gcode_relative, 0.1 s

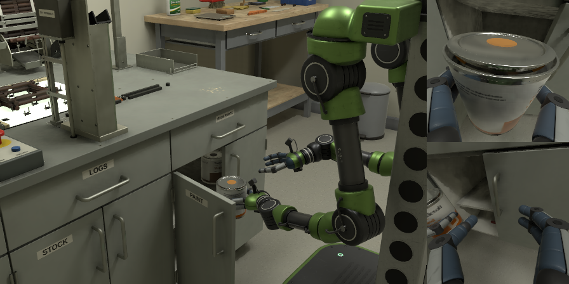R 471 -107 536, 88 32 -34, 34 -94 0, 71, tips 0 -45 145, 12 44 147, -12 44 147. L 486 99 487, 98 1 -17, 2 -100 0, 96, tips 0 57 146, 12 -55 147, -12 -56 147. Camera -420 1313 1310, 58 -72 -38, -78 -63 0

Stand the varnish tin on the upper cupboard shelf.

T2 G91 G1 X0.0 Y0.0 Z0.0 A0.0 B0.0 C0.0 S80.6
